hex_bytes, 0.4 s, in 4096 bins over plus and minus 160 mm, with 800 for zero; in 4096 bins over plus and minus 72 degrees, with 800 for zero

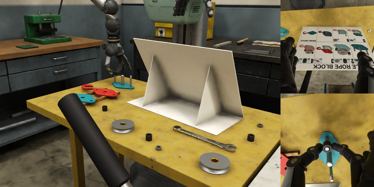R -128 338 1346, 1 100 0, 69 -1 73, 16, tips 0 -18 145, 23 86 141, 0 16 147, -23 86 141. L 205 39 1087, 0 100 0, 66 0 -75, 126, tips 0 76 145, 23 -74 147, 0 -74 147, -23 -74 147. Base. Camera 1263, 0 32 95, 100 0 0

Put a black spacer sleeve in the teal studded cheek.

7F88008E5800800800FED800800800800800800800800800800800800800800800800800800000800800800800800800800800800800800800800800800
